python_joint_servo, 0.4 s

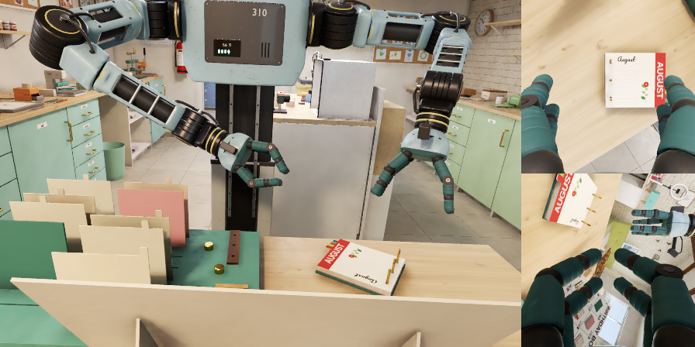R joints 80 30 -128 119 -47 -32 94, 365 90 194, 35 87 -34, -27 44 86, 12, tips 19 -14 131, 19 14 131, -19 14 131, -19 -14 131. L joints 69 92 -93 119 -99 44 -95, 426 348 180, 36 -23 -91, -54 -84 0, 112, tips 18 66 131, 19 -66 131, -19 -66 131, -19 66 131. Torso joints 834. Base. Camera 1062 39 441, -94 2 -33, 0 100 4
right.servo_j([1.393, 0.529, -2.241, 2.072, -0.819, -0.555, 1.649])
right.gripper.move(0.012)
right.move_thumb(0.019, -0.014, 0.131)
right.move_index(0.019, 0.014, 0.131)
right.move_middle(-0.019, 0.014, 0.131)
right.move_ring(-0.019, -0.014, 0.131)
left.servo_j([1.201, 1.609, -1.615, 2.083, -1.733, 0.767, -1.656])
left.gripper.move(0.112)
left.move_thumb(0.018, 0.066, 0.131)
left.move_index(0.019, -0.066, 0.131)
left.move_middle(-0.019, -0.066, 0.131)
left.move_ring(-0.019, 0.066, 0.131)
torso.move(0.834)
base.move(0.000, 0.000, 0.000)

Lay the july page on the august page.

right.servo_j([1.742, 0.761, -2.287, 2.184, -0.853, -0.084, 1.593])
left.servo_j([1.199, 1.608, -1.617, 2.083, -1.737, 0.765, -1.654])
left.move_thumb(0.018, 0.066, 0.132)
torso.move(0.835)
